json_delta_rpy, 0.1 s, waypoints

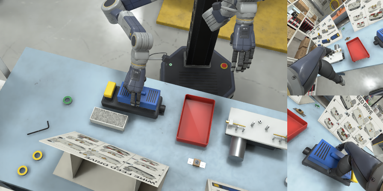R 548 -355 956, 0 0 -100, 97 -23 0, 69, tips 16 8 125, 23 93 127, 7 91 125, -10 42 56, -22 42 51. L 476 -4 1141, 0 0 -100, -100 0 0, 96, tips 15 12 123, 21 -106 124, 4 -106 125, -13 -107 122, -28 -104 102. Camera 1210 -299 2165, -48 -3 -88, -4 100 -1

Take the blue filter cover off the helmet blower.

{"right": {"position": {"x": 0.0, "y": 0.0, "z": 30.0}, "rotation": {"roll": 0.0, "pitch": 0.1, "yaw": 0.0}, "grip": 0.57, "thumb": {"thumb_x": 2.5, "thumb_y": 42.7, "thumb_z": -10.0}, "index": {"index_x": -1.1, "index_y": -11.5, "index_z": 1.3}, "middle": {"middle_x": -0.6, "middle_y": -24.5, "middle_z": -4.9}, "ring": {"ring_x": 0.5, "ring_y": -1.3, "ring_z": 1.0}, "little": {"little_x": 0.3, "little_y": 0.0, "little_z": -0.1}}, "left": {"position": {"x": -0.2, "y": 0.1, "z": -0.1}}}
